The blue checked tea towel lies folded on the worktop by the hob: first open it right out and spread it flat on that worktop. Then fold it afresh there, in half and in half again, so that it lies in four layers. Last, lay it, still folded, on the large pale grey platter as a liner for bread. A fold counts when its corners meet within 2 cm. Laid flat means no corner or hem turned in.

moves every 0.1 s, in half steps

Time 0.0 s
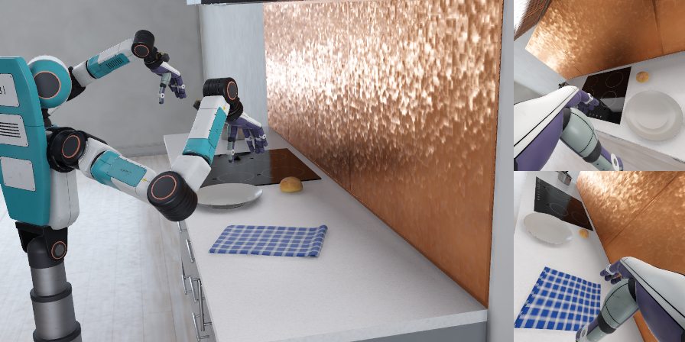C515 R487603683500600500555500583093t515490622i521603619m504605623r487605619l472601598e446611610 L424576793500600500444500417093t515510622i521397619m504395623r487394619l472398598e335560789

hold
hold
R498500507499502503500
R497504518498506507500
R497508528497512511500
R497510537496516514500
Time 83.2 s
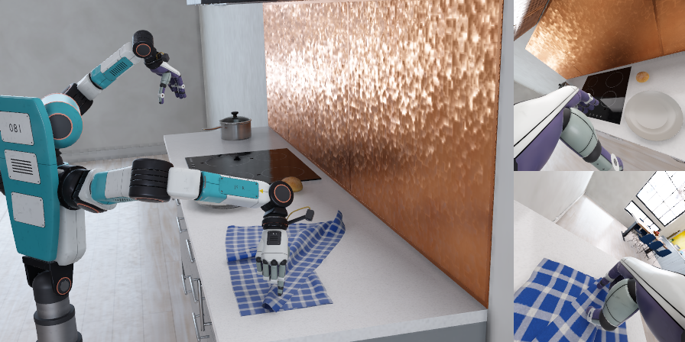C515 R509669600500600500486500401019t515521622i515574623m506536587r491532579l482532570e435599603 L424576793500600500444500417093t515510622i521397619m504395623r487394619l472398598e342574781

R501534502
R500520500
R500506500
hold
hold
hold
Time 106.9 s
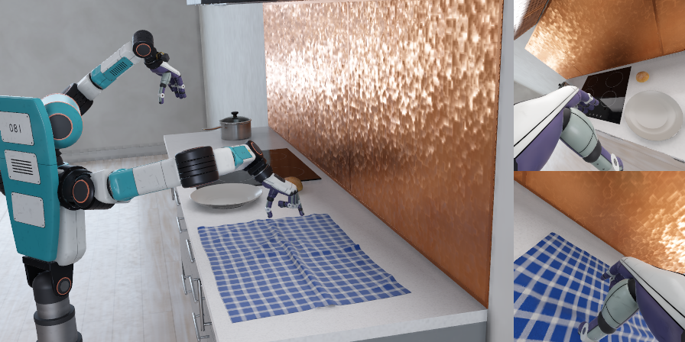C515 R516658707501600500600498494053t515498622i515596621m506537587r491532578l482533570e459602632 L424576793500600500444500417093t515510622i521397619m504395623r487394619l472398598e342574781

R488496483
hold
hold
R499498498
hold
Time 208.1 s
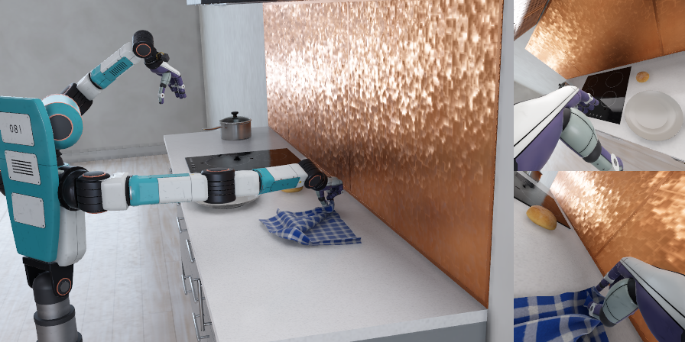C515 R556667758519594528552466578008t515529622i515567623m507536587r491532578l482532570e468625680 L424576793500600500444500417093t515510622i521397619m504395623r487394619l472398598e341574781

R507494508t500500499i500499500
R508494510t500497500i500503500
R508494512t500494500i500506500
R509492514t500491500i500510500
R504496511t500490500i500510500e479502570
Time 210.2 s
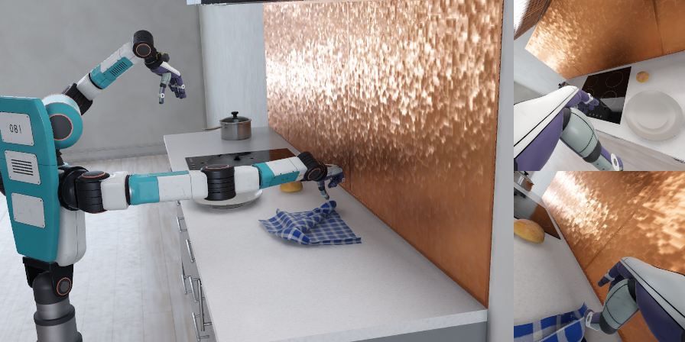C515 R557656761525590536551456574027t515516622i515579623m507536587r491532578l482532570e468622678 L424576793500600500444500417093t515510622i521397619m504395623r487394619l472398598e341574781

R472456480488512508500
R480472483491508505500
R491490492497504503500
hold
hold
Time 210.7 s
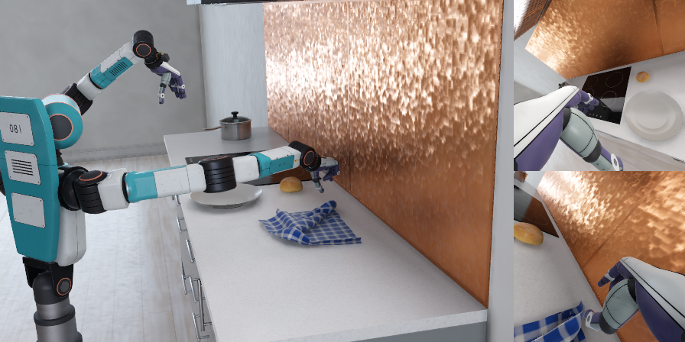C515 R553651757523593529557463573027t515516622i515579623m507536587r491532578l482532570e469615671 L425577793500600500444500417093t515510622i521397619m504395623r487394619l472398598e341574781

hold
hold
R500498500
hold
hold
R480494492497514503500t500496500i500504500
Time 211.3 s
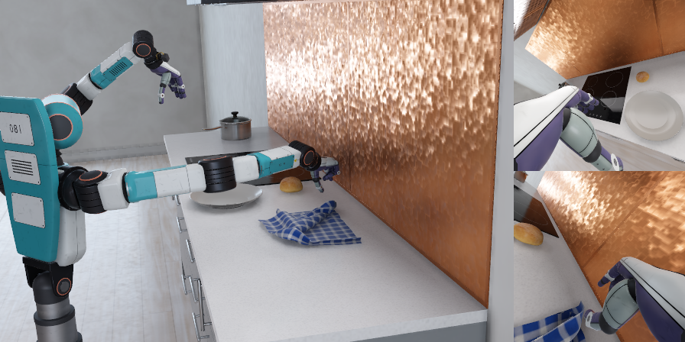C515 R553650757523593528558464573027t515515622i515580623m507536587r491532578l482532570e469615671 L424576793500600500444500417093t515510622i521397619m504395623r487394619l472398598e341574781

R463494485494526508500
R455494479495532510500
R455496479495534510500
R456494481495534510500e495482472
R458494480493536511500e498498482
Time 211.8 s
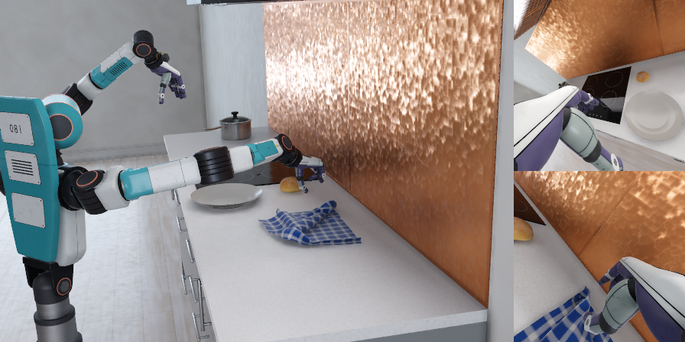C515 R541649751521596517581473553033t515512622i515583623m507536587r491532578l482532570e467606661 L424576793500600500444500417093t515510622i521397619m504395623r487394619l472398598e341574781

R458492480493536511500e498500488
R458494480493534511500
R458496480494534513500
R456496481494534513500
R457502483495534510500
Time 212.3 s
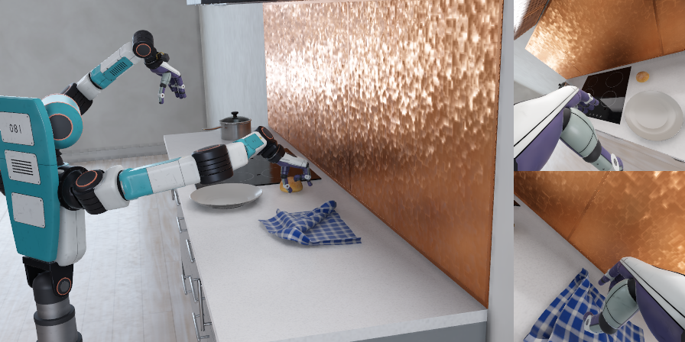C515 R529648746516599505596484525033t515512622i515583623m507536587r491532578l482532570e467604659 L424576793500600500444500417093t515510622i521397619m504395623r487394619l472398598e341573781

R459506484495536510500
R461510483497536509500
R459514484499534509500
R460518486501534508500
R462520487501536508500e499492517
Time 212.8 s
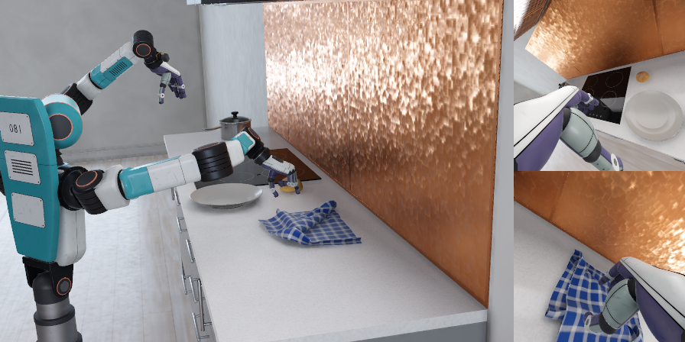C515 R518652741509600501599491492033t515512622i515583623m507536587r491532578l482532570e467603662 L424576793500600500444500417093t515510622i521397619m504395623r487394619l472398598e341573781

R462520487501536508500
R462520485501536508500
R462522485500534506500
R462520485500534506500
R462518485501536508500
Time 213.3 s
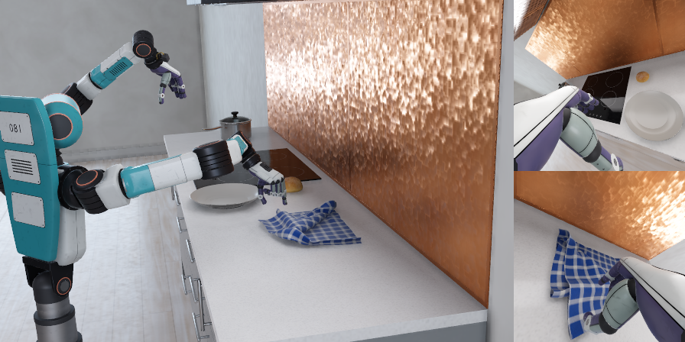C515 R509658738504600500592496462033t515512622i515583623m507536587r491532578l482532570e467603666 L424576793500600500444500417093t515510622i521397619m504395623r487394619l472398598e341573781

R463518485501534508500
R478512490499522504500
R492504496
hold
hold
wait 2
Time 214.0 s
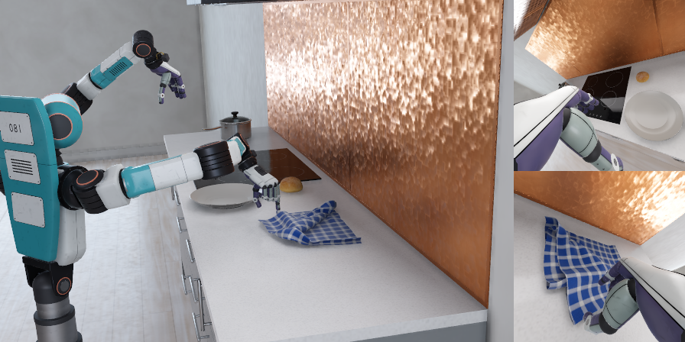C515 R504660735500600500585500447033t515512622i515583623m507536587r491532578l482532570e467604668 L424576793500600500444500417093t515510622i521397619m504395623r487394619l472398598e341573781

R500500500
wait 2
R499530498499500498500e500502500
R499556496496500495500
R499558496
R499544498
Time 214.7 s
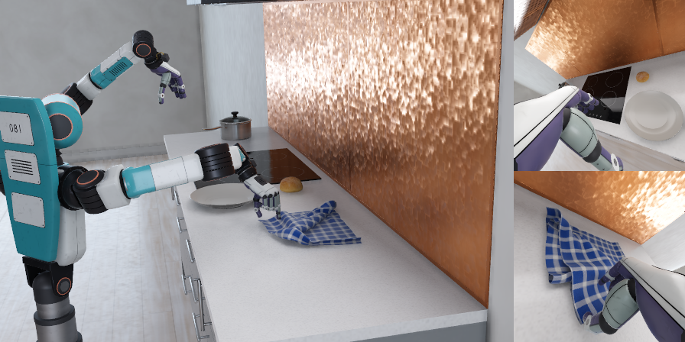C515 R504670735503600498585497447033t515512622i515583623m507536587r491532578l482532570e468606670 L424576793500600500444500417093t515510622i521397619m504395623r487394619l472398598e341573781

R499524498
hold
Rt500503500i500498500
Rt500508499i500493500m500499497r500499497l501499498
Rt501511499i501489500m500498496r500499496l502499496
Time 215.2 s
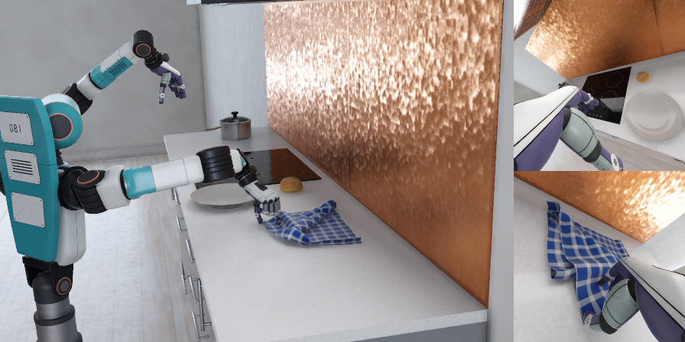C515 R504673735503600498585497447028t515515622i515580623m507536586r491531577l482532569e468608670 L424576793500600500444500417093t515510622i521397619m504395623r487394619l472398598e341573781

Ri501493500m500498496r500499496
R499500498i500496500m500498496r500499496l502499496
R499502498m500498496r500499496l501499496
Rt499500501m500499496r500499496l500500498
R498502501t499501501i499498500m500500498l500501500
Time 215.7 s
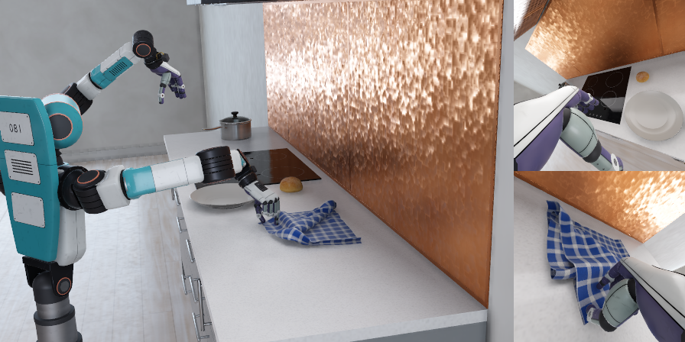C515 R504673735503600498585497447014t516523621i516572623m507533580r492530572l483530563e468608670 L424576793500600500444500417093t515510622i521397619m504395623r487394619l472398598e341573781

Rm500501500r500500499l500501502
R500502500t500502500m500501502r500500501l500501503
R499504498t499502500i500498500m500501503r500501502l500501504
R499504498m500501503r500501502l500500502
Rt499500501i500499500m500501503r500500502l500500502
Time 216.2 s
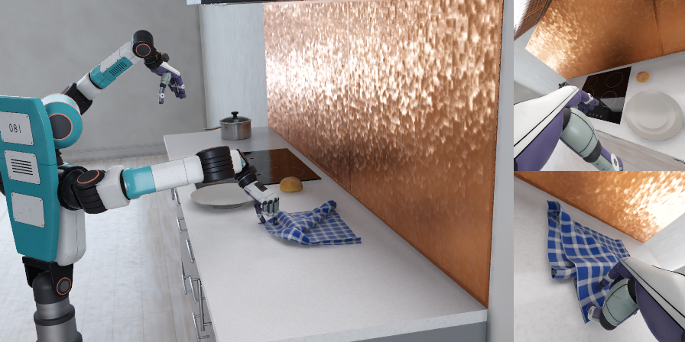C515 R504673735502600498585497447011t515526621i515570623m507534582r492531574l482531566e468608670 L424576793500600500444500417093t515510622i521397619m504395623r487394619l472398598e341573781

Rt500500501i500501500m499501503r500500502l500501502
Rt500497501i500503500m499502504r499501503l500501502
R499504498499500498500i500504500l500501502
Rt500496500i500502500m500501502l500500502
Rt500497500r500500501l500500502
R500506500497500499500i500499500
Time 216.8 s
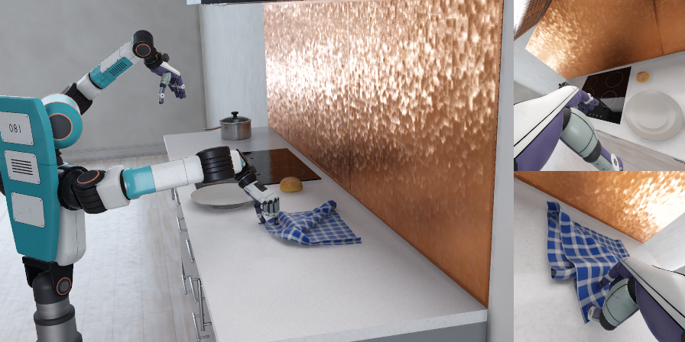C515 R504673735503600498585496447014t515525621i515572623m506537587r491532578l482532569e468608670 L424576793500600500444500417093t515510622i521397619m504395623r487394619l472398598e341573781

Ri500498500l500500502
R499504498497500499500t500498501i500497500
R499506498t501505500i501491499m500499499r500499498l501500500
R499506498499500496500t501516496i502481496m500498496r500499496l501500497
Rt503526491i504472492m500498496l501499496
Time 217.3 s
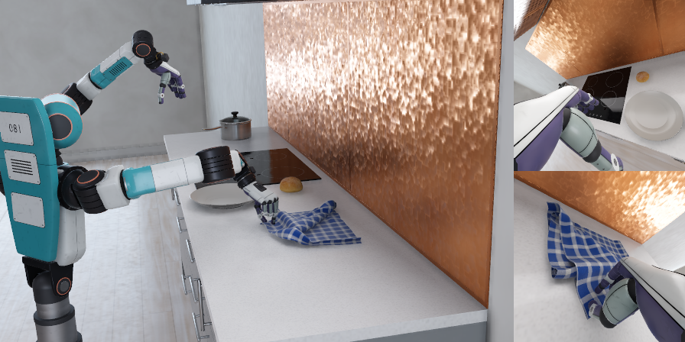C515 R504674735505600497585494447000t516535619i517557621m506535584r491531576l482532568e468608670 L424576793500600500444500417093t515510622i521397619m504395623r487394619l472398598e341573781

R500504500497500499500t503523491i504476492m500498496r500499496l502499496
R500500500t501514495i502486495m501498496r500499496l502500496
Rt501515495m501499496r500499496l501500496
Rt501513497i502489496m500499496r500499496l501499496
Rt500509499i501492497m500499496r500499496l500499496
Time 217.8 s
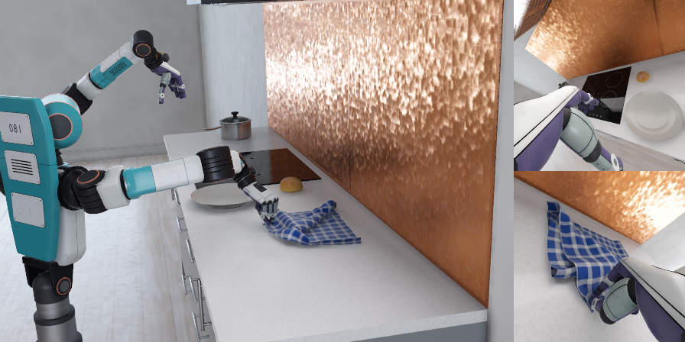C515 R504674735505600496585494447000t516540619i517554621m507533578r491529571l484531561e468608671 L424576793500600500444500417093t515510622i521397619m504395623r487394619l472398598e341573781

Rt501516495i503483493m500499496r500499496l500500497
Rt503525488i505473486m500499496r500499496
Rt504525487i506471485m500499496r500500496l500501499
Rt503525487m500500496r500500496l501500499
Ri505470485
Rm500500497r500500497
Ri506470485
Rt504525486r500500497
Rt504526486i506469484
hold
R500498500
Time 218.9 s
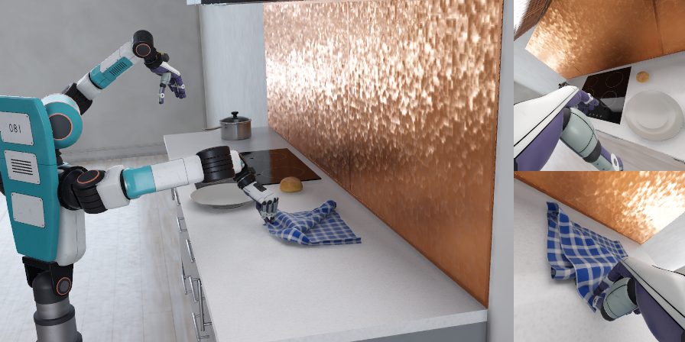C515 R504674735505600496585494447000t515543620i517555621m507532570r492528565l484531557e468608671 L424576793500600500444500417093t515510622i521397619m504395623r487394619l472398598e341573781

R500490500
R501482497
R503474497
R505472496
R506470494
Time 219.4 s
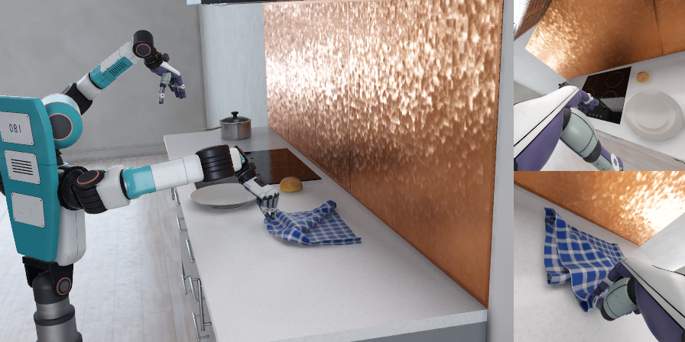C515 R504669734505600496585494447000t515542620i517555621m507532570r492528565l484531557e468607669 L424576793500600500444500417093t515510622i521397619m504395623r487394619l472398598e341573781

R506474494
hold
Rr500501498
R500500500
hold
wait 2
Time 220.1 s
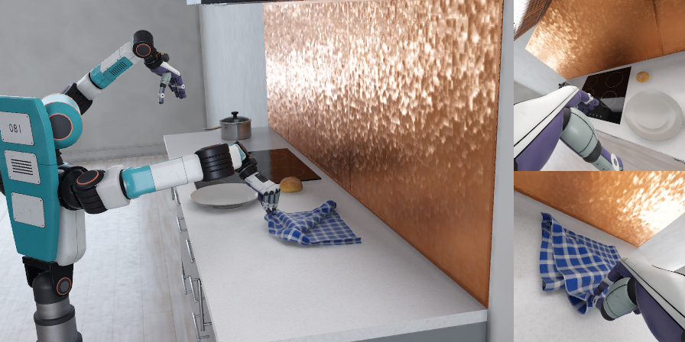C515 R505666734505600496585494447000t515542620i517555621m507532570r492529565l484531557e467606668 L424576793500600500444500417093t515510622i521397619m504395623r487394619l472398598e341573781

hold
R506472487503500501500
R513444475503500503500
R517436467503500503500
R522442463e495486464
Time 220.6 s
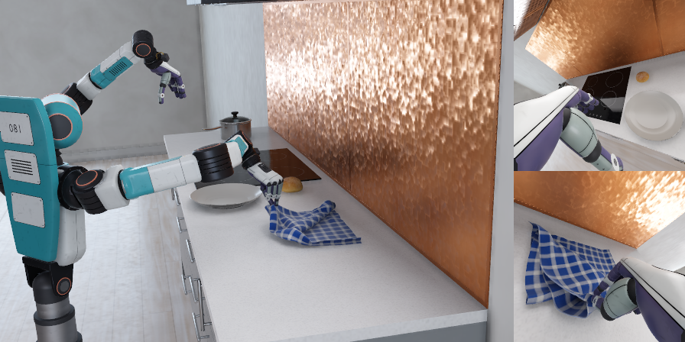C515 R508655728504600499585496447000t515542620i517555621m507532570r492529565l484531557e467604663 L424576793500600500444500417093t515510622i521397619m504395623r487394619l472398598e341573781

R530448457e494488462
R536452450497500497500e495494464
R544460448496500493500e496500468
R551468450493500492500e495500472
R555480450492500490500
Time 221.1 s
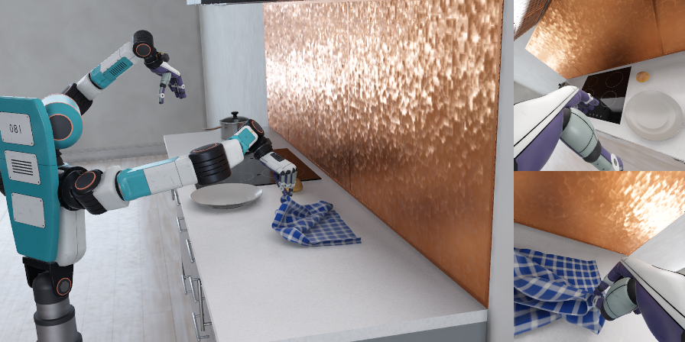C515 R520644715508600495585491448000t515542620i517555621m507532570r492529565l484531557e466603654 L424576793500600500444500417093t515510622i521397619m504395623r487394619l472398598e341574781

R560486453494500489500
R563494454494500489500
R564502456494500489500
R566512458494500489500
R567520461495500491500
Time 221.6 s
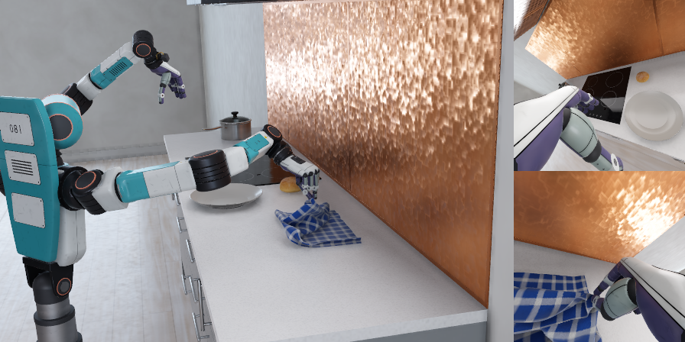C515 R539645702517598490584480449000t515542620i517555621m507532570r492529565l484531557e466606650 L424576793500600500444500417093t515510622i521397619m504395623r487394619l472398598e341574781

R562524465495500491500
R557528469495500491500
R552534473495500491500
R547540476498500492500
R544542479498500492500
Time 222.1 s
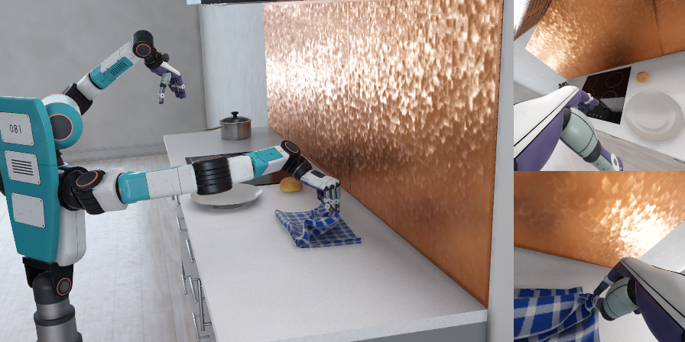C515 R554654694523596486582473449000t515542620i517555621m507532570r492529565l484531557e467610651 L424576793500600500444500417093t515510622i521397619m504395623r487394619l472398598e341574781

R539540483
R522524491499500496500
R507506496
R500498500t504527485
hold
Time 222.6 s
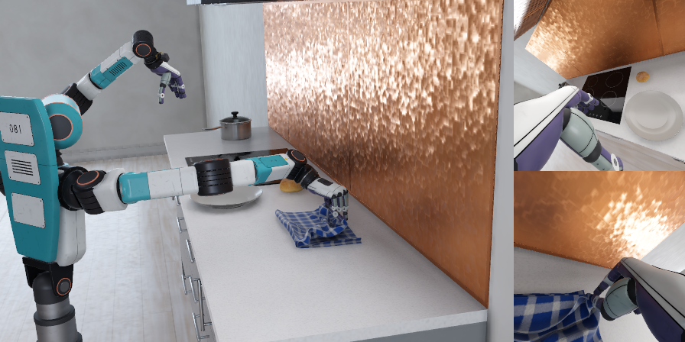C515 R558659692525596484581470450000t515542620i517555621m507532570r492529565l484531557e467612654 L424576793500600500444500417093t515510622i521397619m504395623r487394619l472398598e341574781

hold
hold
hold
hold
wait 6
R502498499
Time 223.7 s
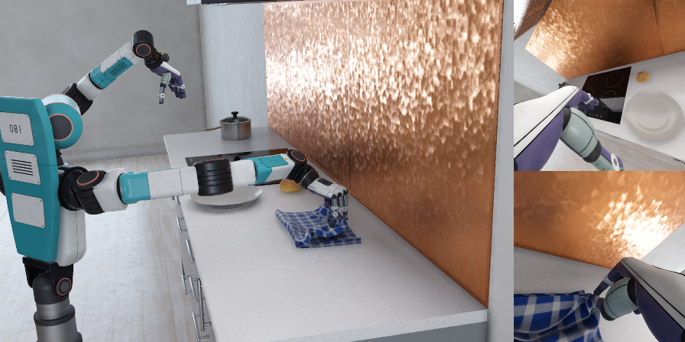C515 R558659692525596485581470450000t515542620i517555621m507532570r492529565l484531557e467612654 L424576793500600500444500417093t515510622i521397619m504395623r487394619l472398598e341574781

R513492500499498498500
R525488500499494496500
R532492500497494497500
R532502500497494497500
R530512501498494494500
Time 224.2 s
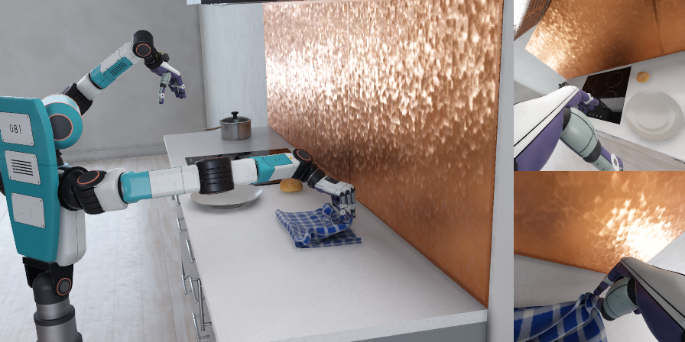C515 R565658693528595484583468454000t515542620i517555621m507532570r492529565l484531557e468612658 L424576793500600500444500417093t515510622i521397619m504395623r487394619l472398598e341574781

R527518500498494494500
R516510499
R504502499
hold
hold
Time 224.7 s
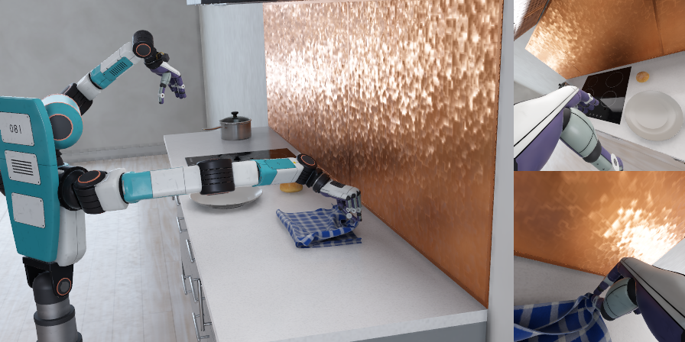C515 R569660693530594484583466456000t515542620i517555621m507532570r492529565l484531557e468614660 L424576793500600500444500417093t515510622i521397619m504395623r487394619l472398598e341574781

hold
R499500498499500498500
R497508497499498496500
R494516496498498492500
R494520494495498491500
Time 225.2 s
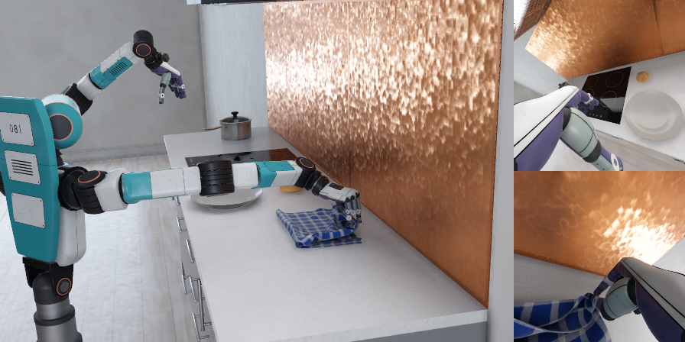C515 R569662692534593483582462457000t515542620i517555621m507532570r492529565l484531557e468614658 L424576793500600500444500417093t515510622i521397619m504395623r487394619l472398598e341574781

R492522496496496493500
R492520496498496492500
R494518496498496492500
R499510496t503520490i504478490m500500503r499500502l500500502
R503500497t501508497i501491497m500502511r499500503l500501508
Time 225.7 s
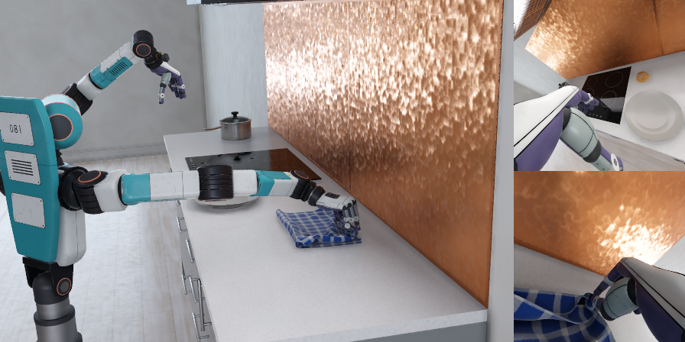C515 R568667691540590481581456461000t515542621i517555621m507532571r492529565l483531557e468617655 L424576793500600500444500417093t515510622i521397619m504395623r487394619l472398598e341574781

R505494496t500495501i499504501m500502510r499501508l500500510
R505494496t500497501i499502500l499501511
R505494496t500493501i499506501m500500507r500501503
R505494496t500497501i500503501m500501506r500501503
R509494495t500495500i499504501r500501503
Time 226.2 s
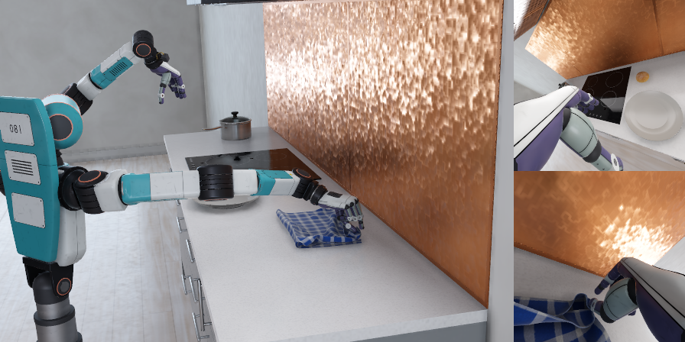C515 R569666690540590481581456461000t515536622i516559622m507534582r492530575l482531568e468617655 L424576793500600500444500417093t515510622i521397619m504395623r487394619l472398598e341574781

R511494494t500494500i499505501
R511494494t500491500i499508501m500502502l500501501
R511494494t500490500i499510501
R513494494t500490500i500511500
R513492494t500493500i500507500
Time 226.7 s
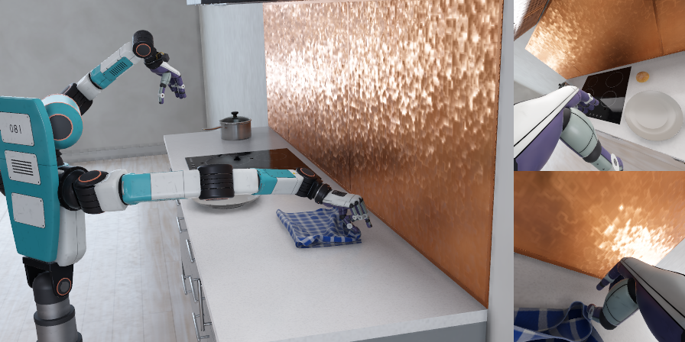C515 R572665689540590481581456461013t515525622i515570623m507536586r491531578l481532570e468617657 L424576793500600500444500417093t515510622i521397619m504395623r487394619l472398598e341574781

R507486496
R503478497
R501472497
R499470498
R498464501
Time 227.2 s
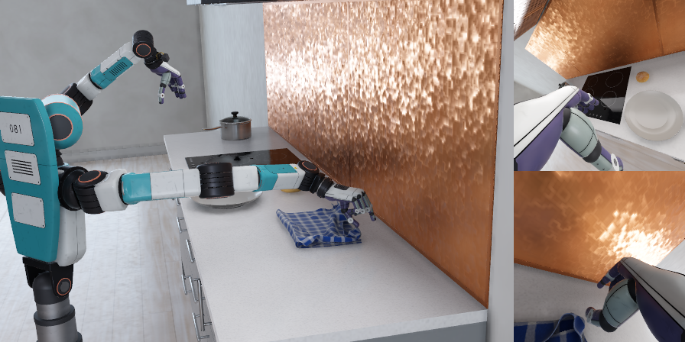C515 R574660688540590481581456461021t515520622i515575623m507536587r491531578l481532570e468615657 L424576793500600500444500417093t515510622i521397619m504395623r487394619l472398598e341574781

R490460503
R469462514502490506500
R449470525502480514500
R438476529506476517500
R433478532506474517500
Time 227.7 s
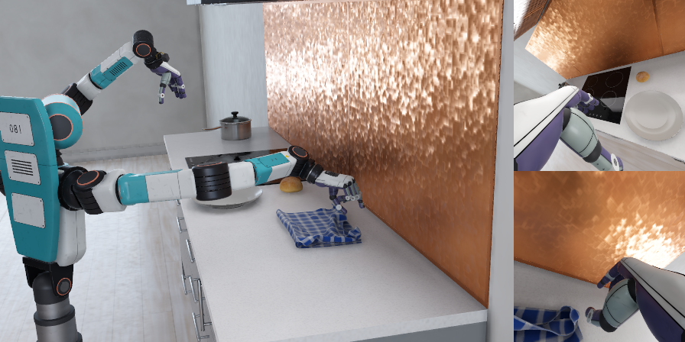C515 R564650693534593488588464471021t515520622i515575623m507536587r491531578l481532570e466613647 L424576793500600500444500417093t515510622i521397619m504395623r487394619l472398598e341574781

R431478535506474519500
R437480533504474520500
R460488519502484512500
R485496507
hold
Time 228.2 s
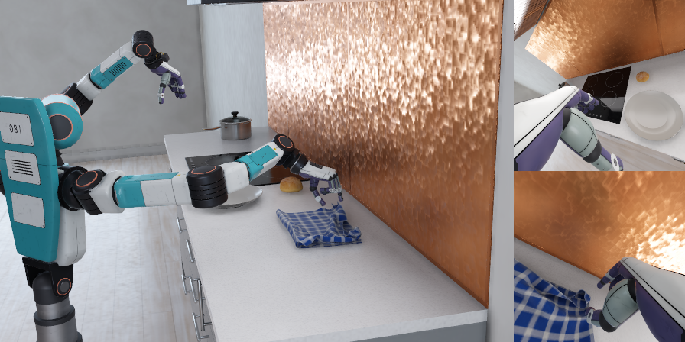C515 R551646699525597496596475485021t515520622i515575623m507536587r491531578l481532570e464614640 L424576793500600500444500417093t515510622i521397619m504395623r487394619l472398598e341574781

hold
R508518491501490489500
R517538482500480479500
R520548477500476475500
R519546481500476475500
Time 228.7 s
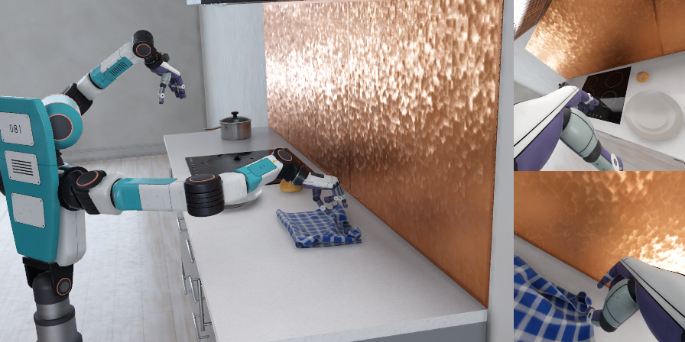C515 R555653697537593499593463497021t515520622i515575623m507536587r491531578l481532570e462619633 L424576793500600500444500417093t515510622i521397619m504395623r487394619l472398598e341574781

R520544483501478477500
R521542487500482481500
R522542491501486485500
R524538496502488487500
R525526500501492491500
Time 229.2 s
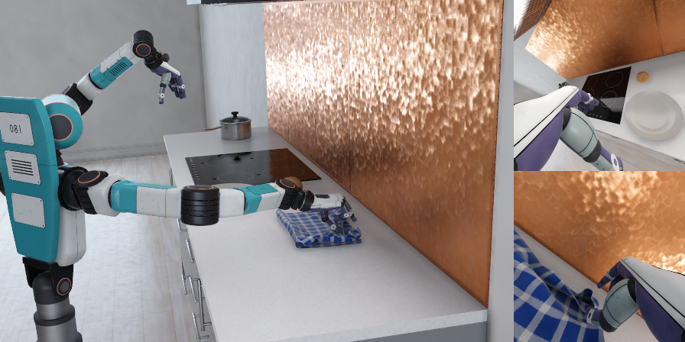C515 R561664694551586506585449510021t515520622i515575623m507536587r491531578l481532570e460623629 L424576793500600500444500417093t515510622i521397619m504395623r487394619l472398598e341574781

R528512501501496496500
R529502499501498496500
R529496499
R525490500
R521484500
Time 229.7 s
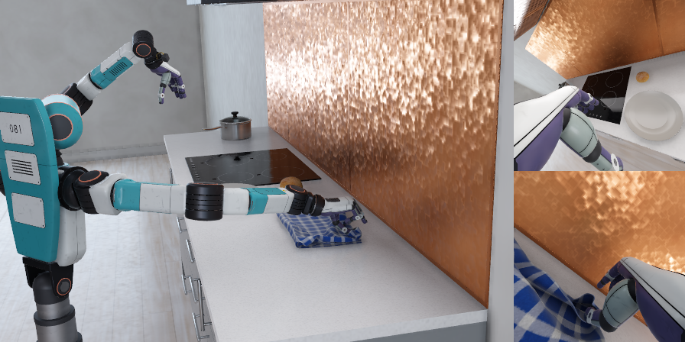C515 R570666694554584508583445513021t515520622i515575623m507536587r491531578l481532570e462622634 L424576793500600500444500417093t515510622i521397619m504395623r487394619l472398598e341574781

R519484500
R521486500
R521488501
R521488501
R513492502
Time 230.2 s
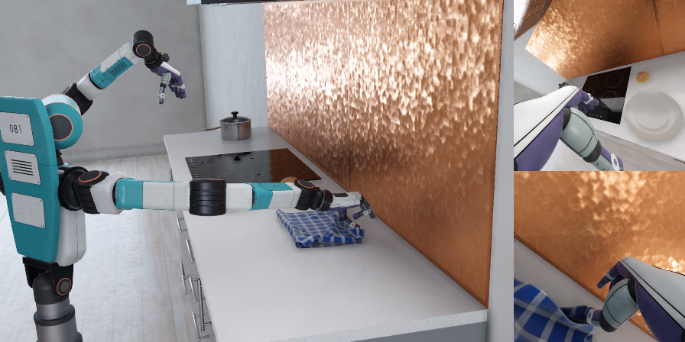C515 R576662695554584508583445513021t515520622i515575623m507536587r491531578l481532570e464621639 L424576793500600500444500417093t515510622i521397619m504395623r487394619l472398598e341574781

hold
R499498498
hold
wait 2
R503504497
R506510494
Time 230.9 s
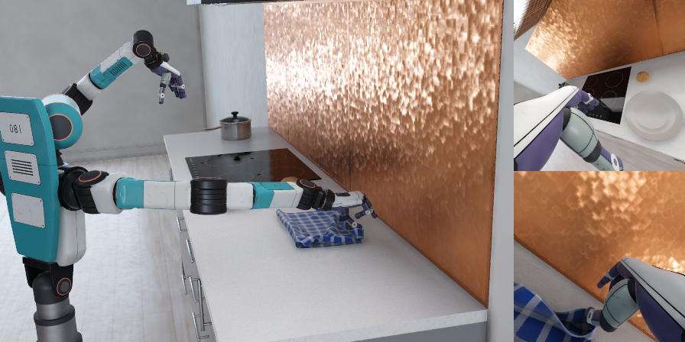C515 R577663694554584508583445513021t515520622i515575623m507536587r491531578l481532570e464621640 L424576793500600500444500417093t515510622i521397619m504395623r487394619l472398598e341574781

R511514494
R513512496
R514508498
R514508498
R515508499
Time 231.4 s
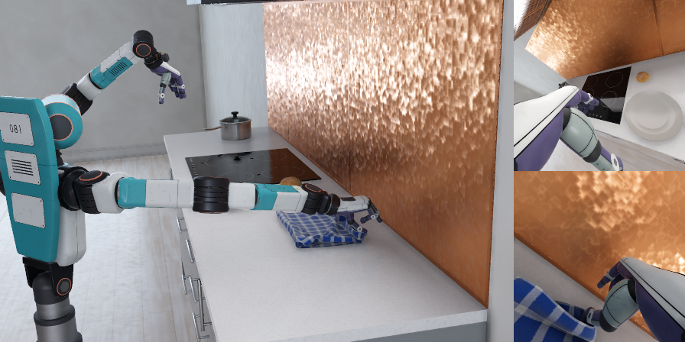C515 R581666693554584508583445513021t515520622i515575623m507536587r491531578l481532570e466621644 L424576793500600500444500417093t515510622i521397619m504395623r487394619l472398598e341574781

R515508501e506494525
R515508501
R513506502
hold
R502500499
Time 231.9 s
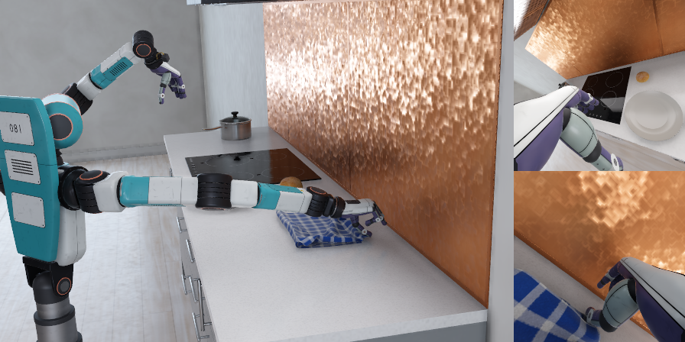C515 R584668694554584508583445513021t515520622i515575623m507536587r491531578l481532570e467621650 L424576793500600500444500417093t515510622i521397619m504395623r487394619l472398598e341573781

hold
hold
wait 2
R500496500
R504488501499502504500
R509478501499500509500
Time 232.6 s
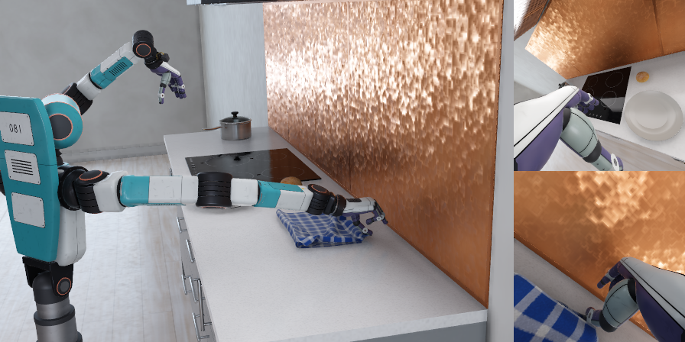C515 R585666694552585507584447512021t515520622i515575623m507536587r491531578l481532570e467621651 L424576793500600500444500417093t515510622i521397619m504395623r487394619l472398598e341573781

R508468504499498509500e502492514
R503460501499498509500e501494504
R497458503499496509500
R491454511498492507500
R473464532497484505500
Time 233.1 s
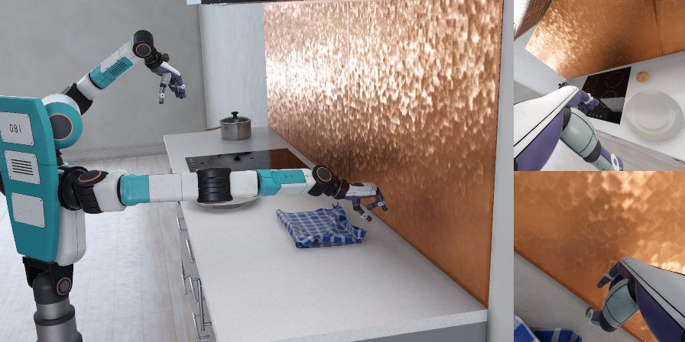C515 R584656696545589509587454518021t515520622i515575623m507536587r491531578l481532570e467617652 L424576793500600500444500417093t515510622i521397619m504395623r487394619l472398598e341573781

R454472553499476503500
R443476565501472502500
R440478568501472502500
R441478570500472500500
R443482571498472501500
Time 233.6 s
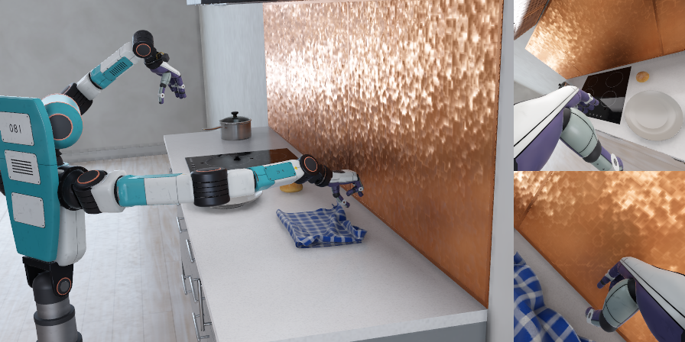C515 R568650715541589519580455540021t515520622i515575623m507536587r491531578l481532570e466616644 L424576793500600500444500417093t515510622i521397619m504395623r487394619l472398598e341573781

R449488571499474503500
R454496572501476502500e502492514
R461506576501476502500e504490524
R466512576500476500500e507490534
R470516577500478500500
